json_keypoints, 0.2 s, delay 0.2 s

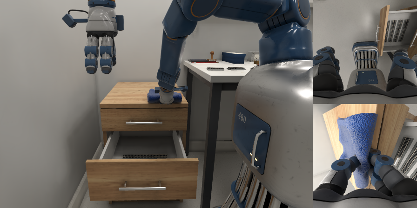R 371 -408 315, -1 -77 -64, 0 64 -77, 3, tips 0 -15 118, 15 11 121, -15 11 121. L 543 -6 520, 0 0 -100, 0 -100 0, 115, tips 0 72 116, 15 -71 117, -15 -71 117. Camera 436 484 563, -3 -96 -29, -100 3 0
{"right": {"points": [371.6, -315.7, 392.2, 370.8, -415.1, 323.8, 370.8, -400.2, 306.1], "thumb": [0.0, -15.1, 117.6], "index": [15.2, 10.5, 120.6], "middle": [-14.9, 10.6, 120.7]}, "left": {"points": [543.1, -5.7, 640.1, 543.0, -73.0, 520.1, 543.1, 61.6, 520.2], "thumb": [0.0, 72.0, 115.6], "index": [15.2, -70.7, 117.3], "middle": [-15.2, -70.7, 117.3]}}

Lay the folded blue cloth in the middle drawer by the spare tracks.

{"right": {"points": [371.3, -297.7, 431.9, 368.0, -395.0, 361.0, 368.5, -381.9, 345.9], "thumb": [0.0, 0.0, 107.6], "index": [15.5, -2.1, 113.9], "middle": [-15.1, -2.2, 114.1]}, "left": {"points": [543.0, -5.6, 640.2, 543.0, -72.9, 520.2, 543.1, 61.7, 520.2]}}
